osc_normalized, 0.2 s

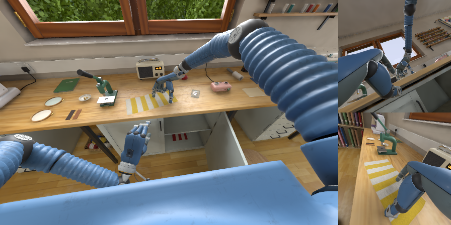R 804 -52 845, -28 20 -94, 58 81 0, 86, tips 26 -2 198, 26 151 199, 10 70 120, -19 65 107. L 526 61 820, 87 -36 -34, -31 12 -94, 41, tips 27 -28 198, 26 -121 200, 11 -70 120, -18 -65 107. Head -8 46. Camera 100 -10 1413, 68 -10 -73, -14 -99 0

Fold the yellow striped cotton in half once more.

[0.000, 0.000, 0.000, 0.000, 0.000, 0.000, -0.12, 0.000, 0.000, 0.000, 0.000, 0.000, 0.000, 0.000, 0.000, 0.000, 0.000, 0.000, 0.000, 0.003, 0.003, 0.001, 0.008, 0.007, 0.000, 0.47, 0.000, 0.000, 0.000, 0.000, 0.000, 0.000, 0.000, 0.000, 0.000, 0.000, 0.000, 0.000, 0.000, 0.000]
